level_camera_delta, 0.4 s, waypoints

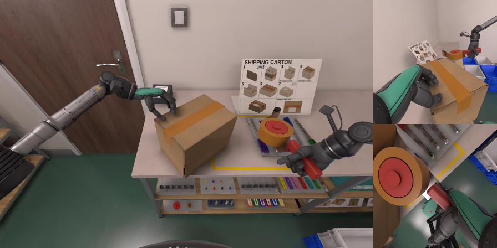R 306 461 262, -87 49 -3, 48 86 18, 38, tips -1 -13 120, 21 42 65, 6 38 66, -6 33 61, -13 28 64. L -69 389 423, 50 80 -33, -80 28 -53, 27, tips 16 -26 124, 21 -68 125, 4 -68 125, -12 -69 122, -28 -71 109. Base. Head 0 45. Camera 1432, 0 72 69, 100 0 0

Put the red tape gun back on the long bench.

R464571487500498497501t499500500i500502494m500500499r498501497l506503494 L499509498500500500514t492514501i500499500m500500500r499501500l500500500 B500500500
